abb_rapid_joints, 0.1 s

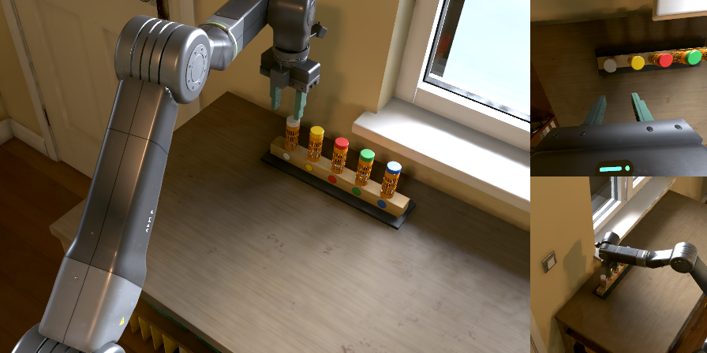R joints -15 55 41 0 84 15, 728 112 194, -1 -1 -100, 1 -100 1, 46. Torso joints 455. Base. Camera -86 -402 940, 59 40 -70, 59 -81 3
MoveAbsJ [-15.1,54.5,41.5,-0.2,84.4,14.7], vmax, fine, tool0;
g_MoveTo 46.0;
Set_torso [455.0];
Set_base [0.0,0.0,0.0];

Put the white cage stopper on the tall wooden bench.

MoveAbsJ [-15.1,59.0,34.8,-0.2,86.3,14.6], vmax, fine, tool0;
